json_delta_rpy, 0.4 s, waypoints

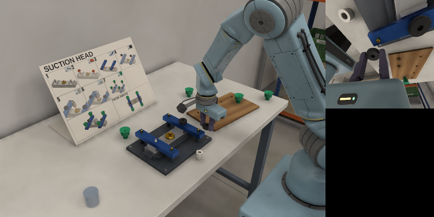R 430 45 946, -1 0 -100, 98 -18 -1, 29. Base. Camera -38 772 1535, 57 -63 -53, -74 -67 0

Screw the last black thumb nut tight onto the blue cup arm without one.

{"arm": {"position": {"x": 10.2, "y": 20.6, "z": 13.3}, "rotation": {"roll": 0.5, "pitch": 0.1, "yaw": 43.6}, "grip": 0.26}, "base": {"forward": 0.0, "left": -0.1, "turn_left": 0.0}}
